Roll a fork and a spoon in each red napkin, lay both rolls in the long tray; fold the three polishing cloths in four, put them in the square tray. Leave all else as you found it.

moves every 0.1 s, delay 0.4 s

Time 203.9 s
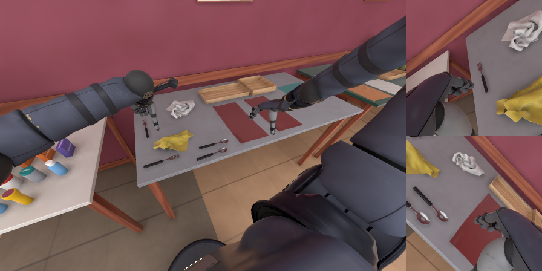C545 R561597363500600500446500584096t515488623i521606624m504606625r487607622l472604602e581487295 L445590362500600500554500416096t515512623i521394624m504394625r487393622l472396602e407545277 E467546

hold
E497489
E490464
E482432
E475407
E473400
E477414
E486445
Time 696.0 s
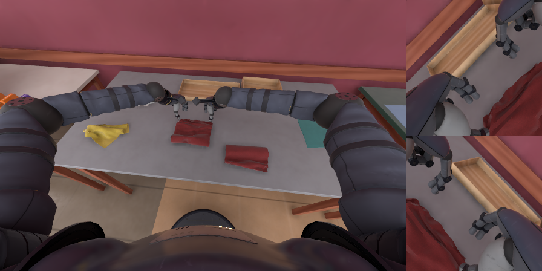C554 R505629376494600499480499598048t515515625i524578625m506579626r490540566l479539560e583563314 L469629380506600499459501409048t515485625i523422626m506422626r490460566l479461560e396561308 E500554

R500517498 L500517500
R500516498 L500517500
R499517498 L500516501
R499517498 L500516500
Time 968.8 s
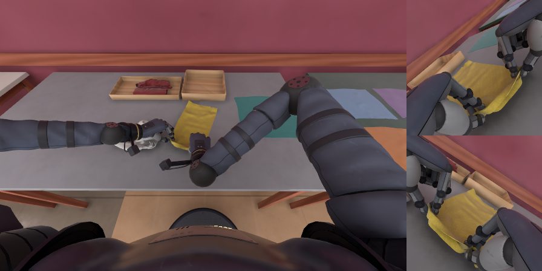C554 R487624324486593533502467594000t514538625i524550626m506552625r490543556l478542551e558556321 L461624336534593512432533434001t516463625i525448626m506447625r490457556l478458551e370546280 E500554

L500500498
R500500500500499500500e503503499
hold
hold
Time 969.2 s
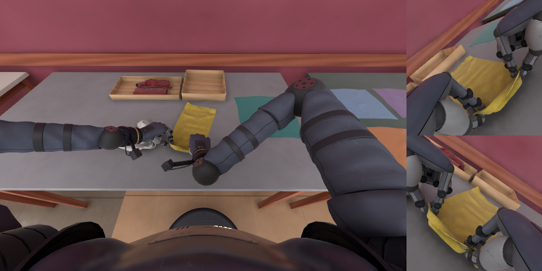C554 R487624323484595528496471596000t514538625i524550626m506552625r490543556l478542551e562557320 L460625332531595511436529429001t516463625i525448626m506447625r490457556l478458551e370543280 E500554

hold
hold
Rt502510496i499496498m500497498r500500501 Lt500488496i497506498m500503498r500500501
Rt501501498i501507501m501505499r500499504l500499501 Lt499497498i499498499m500496499r500502503l500500502
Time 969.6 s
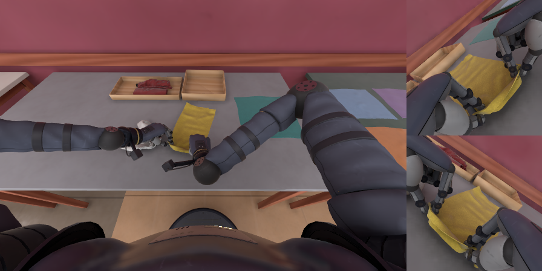C554 R487625323484595527495472596000t514538625i524550625m506552625r490543556l478542551e563559320 L460625332530595511436528428001t516463625i525448626m506447625r490457556l478458551e370543280 E500554

Rt501492500i501514501m501513500r500498509l500499504 Lt499507499i500488500m500488500r500503506l501503505
Rt501488500i500517500m501515501r500499506l501498505 Lt499511499i500485500m500487500r500502508l501503507
Ri499514499 Lt499512500i499487499m500490501
Ri499507499m500504500r500500502 Lt500506500i499495499l500500504
Rl500500502 Lm500499500r500500502
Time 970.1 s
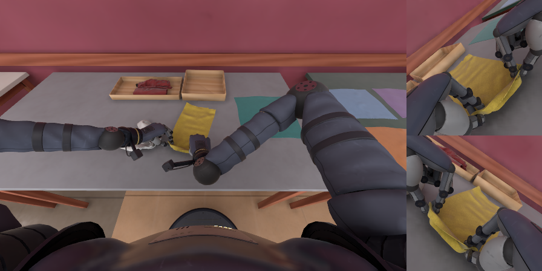C554 R487625323484595527495472596000t514538624i524551626m506555624r490542558l478541552e563559320 L460625332530595511436528428003t516463624i524446626m506444625r490459558l478458552e370543280 E500554

Ll500500501
Rr500499501l500500502 Lt500499500
Rr500499501l500500502
hold
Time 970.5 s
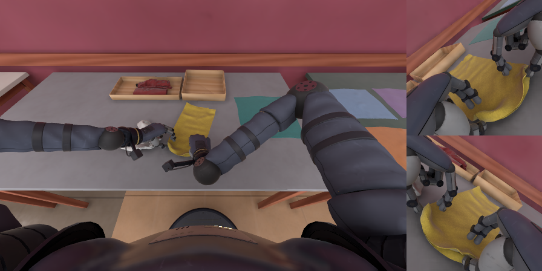C554 R487625323484595527495472596026t515526624i523567625m507567625r490541565l479539557e563559320 L460625332529595511436528428027t515474624i524432625m506432625r490460565l479461560e370543280 E500554

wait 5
L501500500
hold
hold
hold
R499500496 L499500496
R499499493499500500500 L497500493499500500500
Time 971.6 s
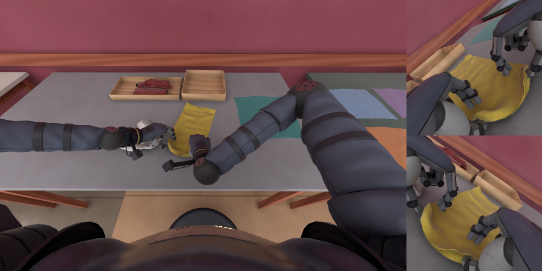C554 R487625323484595527495472596026t515526624i523567625m507567625r490540566l478539559e563559320 L460625332530595511436528428026t515473624i524433625m506433625r490460566l479461560e370543280 E500554

R498499489498500501500 L496499490
R497499487498500501500 L495498489498500501500e496498491
R496498487498500501500 L494498488
R496496488498500501500 L495496488498500501500
R497495488498500500500e493499501 L495495489497500501500
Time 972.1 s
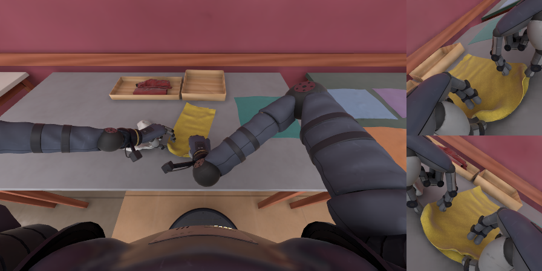C554 R486625321484595526495472596026t515526624i523567625m507567625r490540566l478539559e562559320 L460625330529595510436528428026t515473624i524433625m506433625r490460566l479461560e369543279 E500554

R498494489498500500500e493496501 L495494490
R498491491 L496492491498500501500
R498489493499500500500 L497489493
R500488496 L498487496
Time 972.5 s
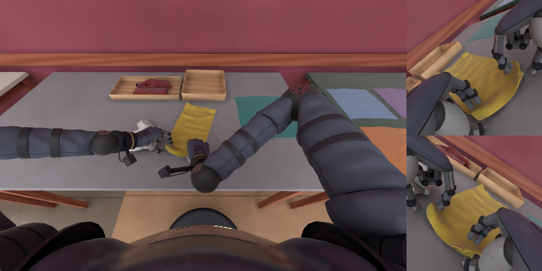C554 R485624315482596523495475597026t515526624i523567625m507567625r490540566l478539559e560561320 L457624325528596508436525427026t515473624i524433625m506433625r490460566l479461560e367541275 E500554

R501487498 L499487499
R501486499 L499487501
R501487500 L499487500
R501490500 L500489500e498503493
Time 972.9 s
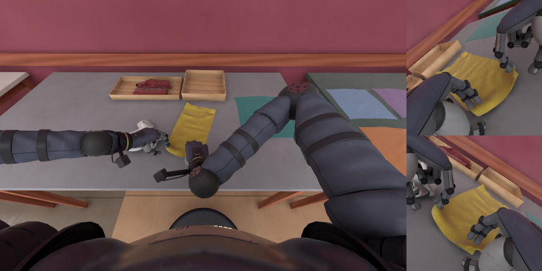C554 R484620311482596521495478597026t515526624i523567625m507567625r490540566l478539559e558560320 L455620321527596505436522427026t515473624i524433625m506433625r490460566l479461560e365541269 E500554

R500493500 L500493500
R500497500
hold
hold
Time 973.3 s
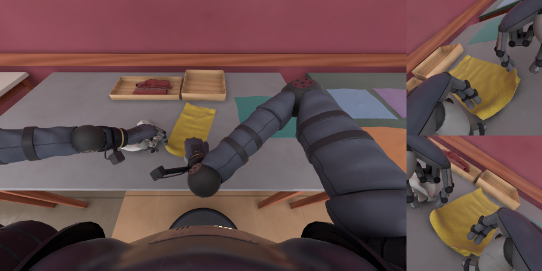C554 R484614311482596521495478597026t515526624i523567625m507567625r490540566l478539559e558557320 L455614321527596505436522427026t515473624i524433625m506433625r490460566l479461560e363540264 E500554

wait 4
R504499507499496499500t500493500i500508500m500508500e513490499 L503499500499498501500t500508500i500492500m500492500
R510498515499492498500e528482498 L506498500499495502500
R516497521499488497500t500494500 L508497501499493503500e501510507
R518495525499486496500 L509496502498491504500e503510512
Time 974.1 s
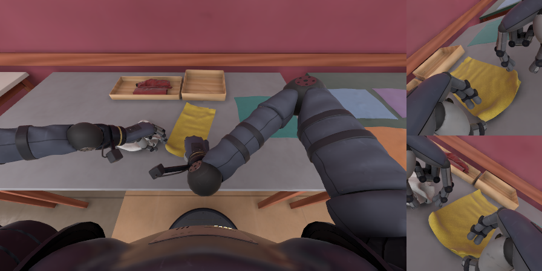C554 R484612311482596521495478597026t515526624i523567625m507567625r490540566l478539559e559556320 L455613321527596505436522427026t515473624i524433625m506433625r490460566l479461560e363541263 E500554

R519495527499485496500 L509495502498490504500e505503516
R519496527498485496500 L510496501498491504500e508501520
R519495527498485496500 L510496502498491504500e509497522
R519495527499484496500 L509496502499491504500e513493524
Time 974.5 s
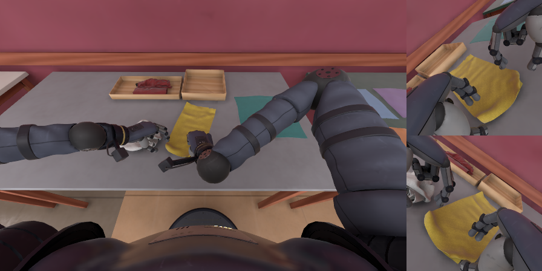C554 R488612316483597518484479596040t515520624i523575625m507575625r490540566l478539559e570549319 L457612321524597505440519422040t515481624i524425625m506425625r490460566l479461560e363543265 E500554

R518495526499484496500 L509496502499491504500e515491525
R518495526499485496500 L510496501498490504500e515493526
R518495527499485496500 L510497501498490504500e518494527
R518495527499484496500 L511499501498491503500
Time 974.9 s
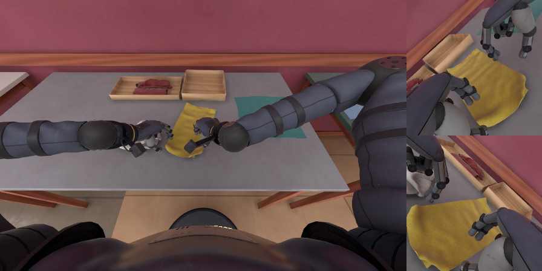C554 R497610328487598512461484590041t515519624i523575625m507575625r490540566l478539559e589541312 L461610322517598505451513414041t515481624i524425625m506425625r490460566l479461560e366544274 E500554

R518496526499484496500e502477491 L513502501499491502500
R516496526499485496500e499485495 L514504501499490502500
R509499525499485497500e497497501 L515504502499489502500
R503503524500484498500e497510506 L515504502499490501500
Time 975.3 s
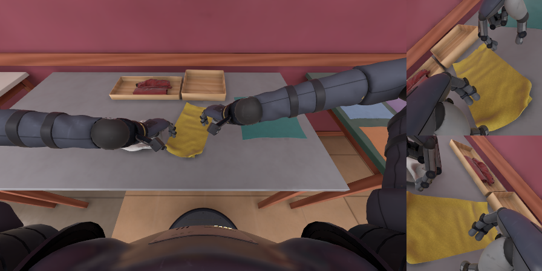C554 R505608340491599508439488579041t515519624i523575625m507575625r490540566l478539559e598532305 L464609323511599505464508407042t515481624i524425625m506425625r490460566l479461560e373540285 E500554

R499506523500484499500 L515504501499490501500
R498507521500484499500 L514505501499490501500
R498507521500483499500 L515504501500490501500
R498507521500483499500 L515504501500490502500
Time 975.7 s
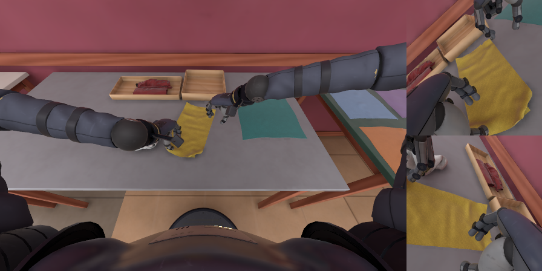C554 R512607351495600504422494562041t515519624i523575625m507575625r490540566l478539559e598526303 L470610323507600504479506402042t515481624i524425625m506425625r490460566l479461560e384539298 E500554

R498507521500484499500 L515504501499490502500
R497506521500484499500 L514505501499490501500e530503515
R497506521500484499500 L514505501499490501500e528500514
R498507522501484499500 L514504502499490501500e530498512
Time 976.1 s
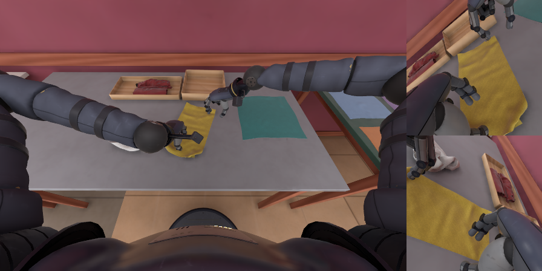C554 R511610361496600502409495541041t515519624i523575625m507575625r490540566l478539559e597538307 L477612324505600504494505400042t515481624i524425625m506425625r490460566l479461560e396541307 E500554

R498507522501484499500 L515504502500490501500e530499511
R498507522500484499500 L515504501500490501500
R497506522500484499500 L514504501499489501500
R497507521500485499500 L513504501499490501500
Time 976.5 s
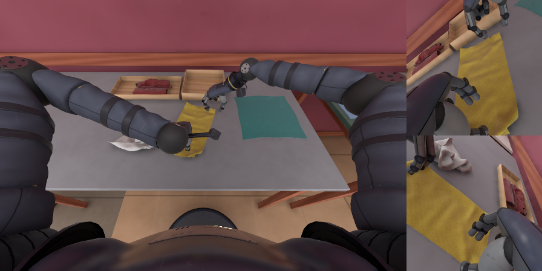C554 R510612371497600501402497518041t515519624i523575625m507575625r490540566l478539559e589550313 L483614324502600503510503401042t515481624i524425625m506425625r490460566l479461560e409542314 E500554

R498505517500488499500 L511503501499493501500
R499503510501492499500 L507502500500495500500
R500501504
hold
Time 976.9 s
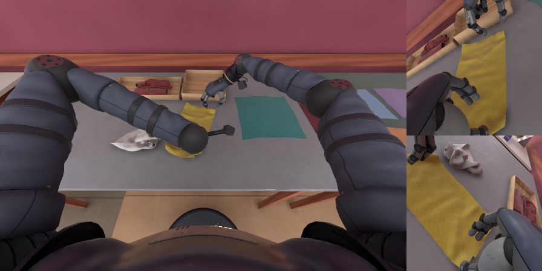C554 R509616380498600500400498493041t515519624i523575625m507575625r490540566l478539559e572557318 L490616325500600503526502403042t515481624i524425625m506425625r490460566l479461560e422544319 E500554

R501499501500500500500 L501499500
hold
hold
hold
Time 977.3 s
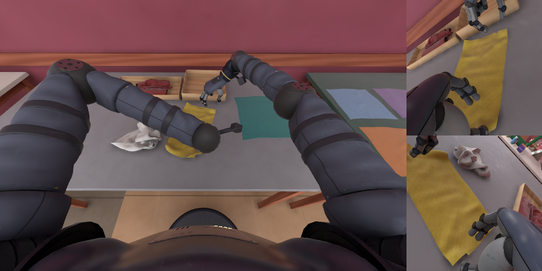C554 R509618385498600500402498480041t515519624i523575625m507575625r490540566l478539559e556560320 L493617325500600502534502406042t515481624i524425625m506425625r490460566l479461560e428546320 E500554

hold
Re501506499
hold
Re500509498
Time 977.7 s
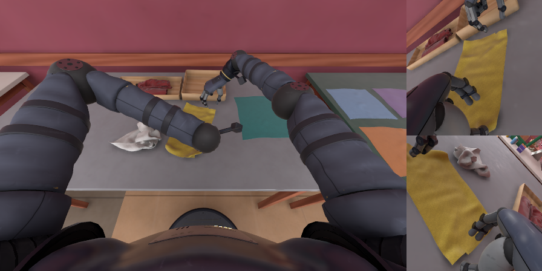C554 R509617385498600500402498479041t515519624i523575625m507575625r490540566l478539559e555560320 L493617325500600502534502406042t515481624i524425625m506425625r490460566l479461560e428546320 E500554

L500500500
Re497508499
hold
Re496508499
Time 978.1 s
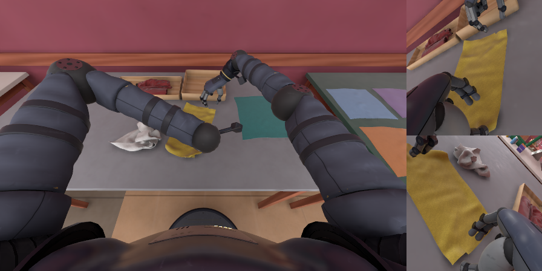C554 R509617386498600500402498480041t515519624i523575625m507575625r490540566l478539559e555561320 L493617325500600502534502406042t515481624i524425625m506425625r490460566l479461560e428546320 E500554

Re495510498
hold
Re495506499
hold
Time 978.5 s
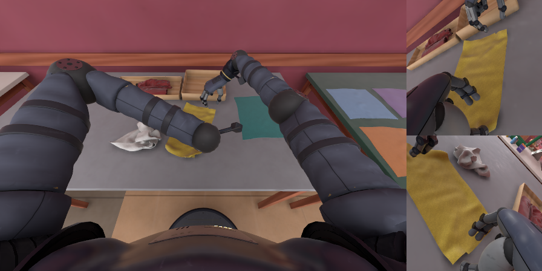C554 R509617386498600500402498480041t515519624i523575625m507575625r490540566l478539559e554565320 L493617325500600502534502406042t515481624i524425625m506425625r490460566l479461560e428546320 E500554

Re493507498
hold
Re493505498
R500500500
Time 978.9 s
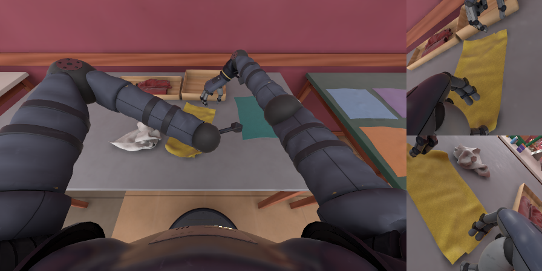C554 R509617386498600500402498480041t515519624i523575625m507575625r490540566l478539559e552568319 L493617325500600502534502406042t515481624i524425625m506425625r490460566l479461560e428546320 E500554

R499503499 L500503500
R499506499500499499500 L500507501
R498509499500498500500 L500510501499499500500
R497511499500498500500 L500511501
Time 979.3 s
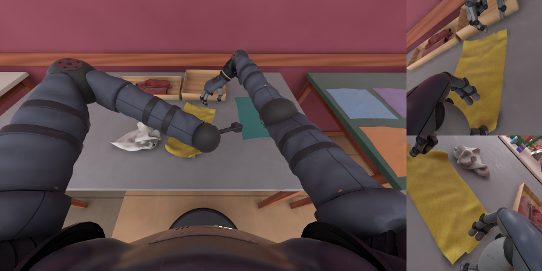C554 R508617386498600500402498480041t515519624i523575625m507575625r490540566l478539559e550570319 L493617325500600502534502406042t515481624i524425625m506425625r490460566l479461560e428546320 E500554

R496512498500498500500 L500512501500499500500e504504501
R496512498500498500500e490496499 L500513501501498500500
R497512498501498500500e489496501 L500513501
R497513498500498499500e490490500 L500513501500499500500
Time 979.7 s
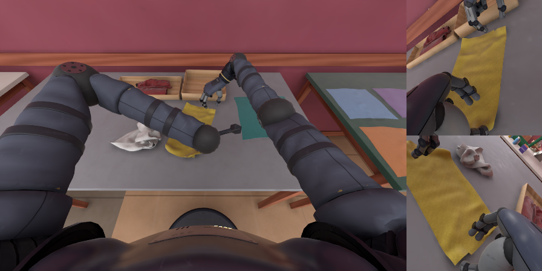C554 R508620385498600499403498478041t515519624i523575625m507575625r490540566l478539559e548570318 L493620325500600501534501406042t515481624i524425625m506425625r490460566l479461560e428547320 E500554

R497509498500498499500e494490501 L500510501
R500506498 L500507501
R500502499500499500500 L500503501
R500502499
